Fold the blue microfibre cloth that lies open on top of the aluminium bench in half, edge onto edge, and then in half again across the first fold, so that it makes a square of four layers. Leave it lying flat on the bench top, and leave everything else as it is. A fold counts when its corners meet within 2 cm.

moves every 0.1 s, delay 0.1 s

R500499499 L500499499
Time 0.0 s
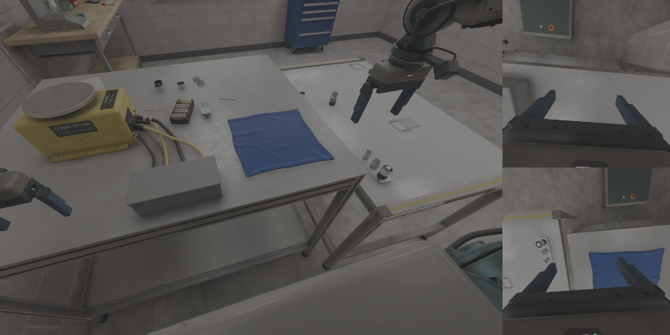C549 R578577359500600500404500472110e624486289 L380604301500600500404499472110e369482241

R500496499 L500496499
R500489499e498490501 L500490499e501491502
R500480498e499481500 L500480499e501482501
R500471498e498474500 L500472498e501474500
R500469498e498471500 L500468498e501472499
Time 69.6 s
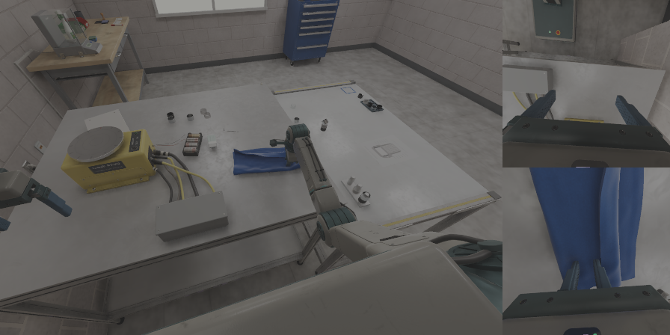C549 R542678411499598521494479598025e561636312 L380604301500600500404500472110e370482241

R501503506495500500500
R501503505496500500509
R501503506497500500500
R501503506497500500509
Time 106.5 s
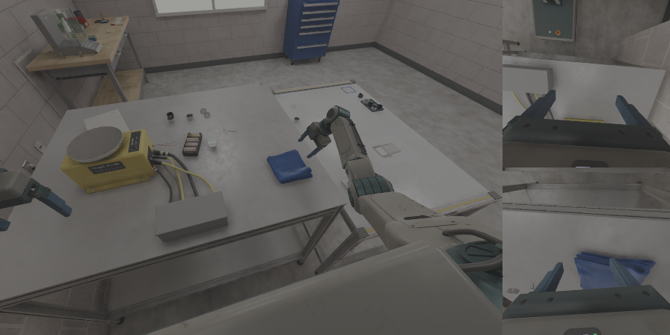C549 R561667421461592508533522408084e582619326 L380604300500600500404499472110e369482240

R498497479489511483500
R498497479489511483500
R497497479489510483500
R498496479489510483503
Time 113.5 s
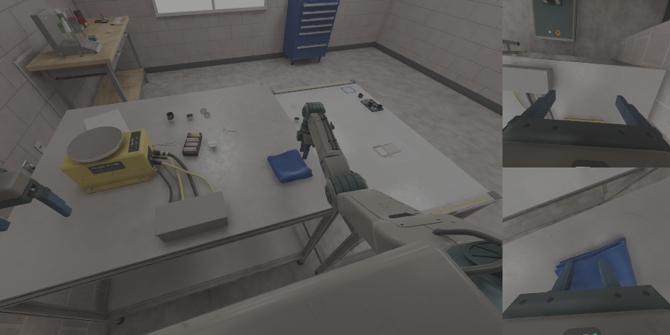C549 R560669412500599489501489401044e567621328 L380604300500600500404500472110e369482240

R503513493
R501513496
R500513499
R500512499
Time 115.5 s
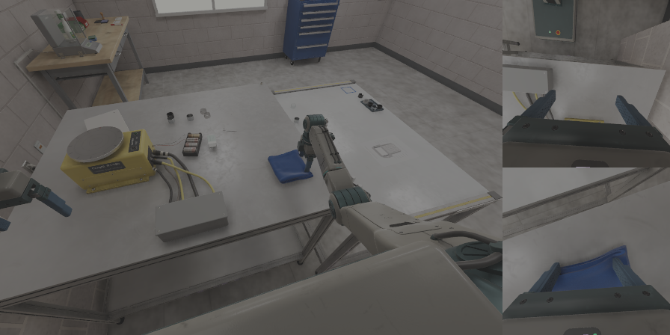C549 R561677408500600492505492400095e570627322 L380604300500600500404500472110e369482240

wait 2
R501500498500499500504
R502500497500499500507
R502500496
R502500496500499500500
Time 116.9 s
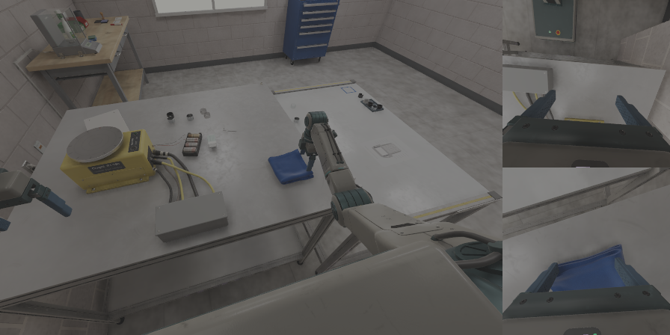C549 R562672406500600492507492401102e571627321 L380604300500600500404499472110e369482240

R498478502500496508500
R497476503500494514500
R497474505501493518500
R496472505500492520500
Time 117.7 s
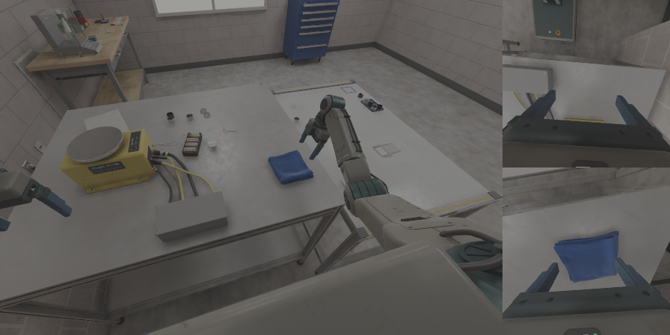C549 R559655409471595490523497403102e580620326 L380604300500600500404499472110e369482240

R499488502
R499493500
hold
hold
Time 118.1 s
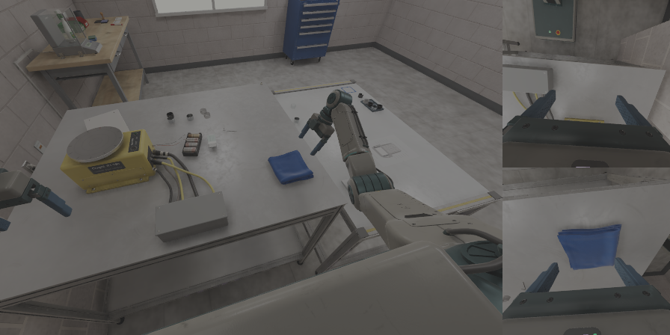C549 R558651410461591488528499404102e582617327 L380604300500600500404499472110e369482240

hold
hold
hold
hold
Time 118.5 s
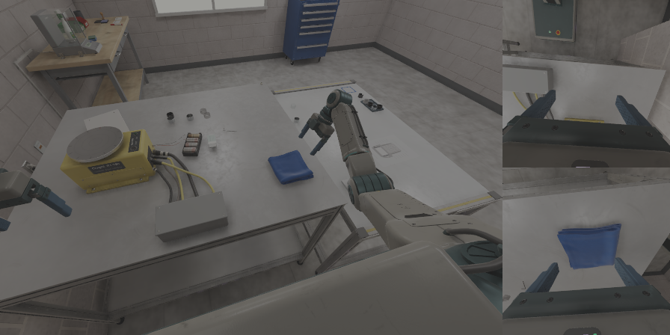C549 R558651410461591488528500404102e582617327 L380604300500600500404499472110e369482240

hold
hold
hold
hold
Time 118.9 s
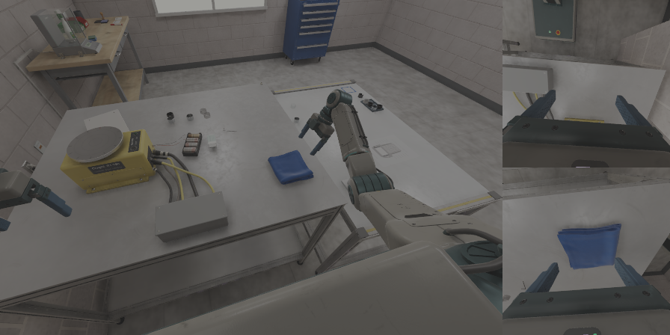C549 R558651410461591488528500404102e582617327 L380604300500600500404499472110e369482240

done
